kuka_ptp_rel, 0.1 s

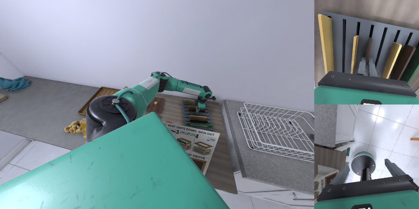R joints 76 73 -78 130 86 -92 76, 429 -332 292, 0 0 -100, -34 -94 0, 110. L joints 65 40 -88 63 79 -69 -15, 686 363 40, 0 0 -100, -63 -78 0, 8. Torso joints 819. Base. Head 58 48. Camera 97 66 748, 35 57 -75, 85 -53 0

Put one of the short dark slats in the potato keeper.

L: PTP_REL {A1 0.03, A2 0.00, A3 -0.03, A4 0.01, A5 -0.09, A6 0.01, A7 0.14}
L: GRIP(0.0)
